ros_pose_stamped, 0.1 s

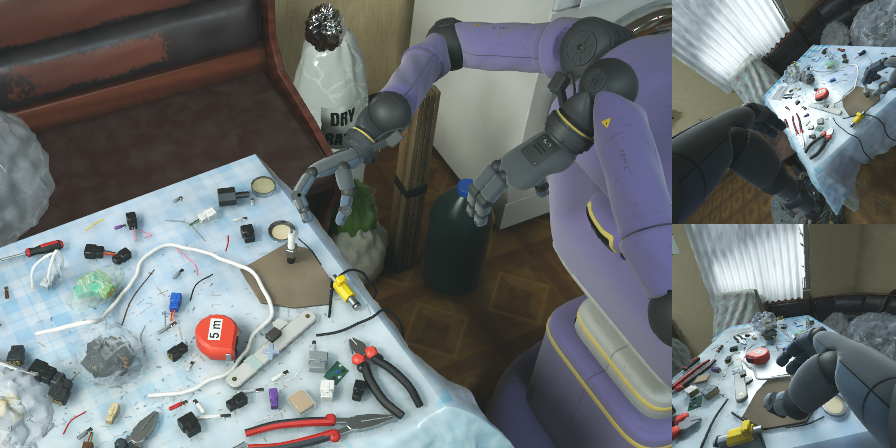R 613 -252 112, 39 66 -64, 91 -38 16, 38, tips 17 13 105, 26 67 107, 7 67 107. L 468 2 328, 0 0 -100, -100 0 0, 83, tips 17 11 104, 26 -92 107, 7 -92 107. Camera 1133 733 1315, -33 -59 -74, -90 44 4
right_pose: {position: {x: 0.6127, y: -0.2520, z: 0.1117}, orientation: {x: -0.735, y: -0.530, z: -0.386, w: 0.172}}
right_gripper: {position: 0.0376}
right_thumb: {thumb_x: 0.0167, thumb_y: 0.0135, thumb_z: 0.1055}
right_index: {index_x: 0.0263, index_y: 0.0667, index_z: 0.1066}
right_middle: {middle_x: 0.0072, middle_y: 0.0667, middle_z: 0.1066}
left_pose: {position: {x: 0.4684, y: 0.0024, z: 0.3282}, orientation: {x: 0.707, y: -0.707, z: -0.002, w: 0.000}}
left_gripper: {position: 0.0826}
left_thumb: {thumb_x: 0.0168, thumb_y: 0.0108, thumb_z: 0.1042}
left_index: {index_x: 0.0263, index_y: -0.0918, index_z: 0.1066}
left_middle: {middle_x: 0.0072, middle_y: -0.0918, middle_z: 0.1066}

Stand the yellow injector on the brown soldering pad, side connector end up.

right_pose: {position: {x: 0.6123, y: -0.2375, z: 0.1119}, orientation: {x: -0.731, y: -0.579, z: -0.330, w: 0.149}}
right_gripper: {position: 0.0378}
right_thumb: {thumb_x: 0.0168, thumb_y: 0.0136, thumb_z: 0.1055}
right_index: {index_x: 0.0263, index_y: 0.0674, index_z: 0.1062}
right_middle: {middle_x: 0.0072, middle_y: 0.0674, middle_z: 0.1062}
left_pose: {position: {x: 0.4682, y: 0.0026, z: 0.3284}, orientation: {x: 0.707, y: -0.707, z: -0.001, w: 0.000}}
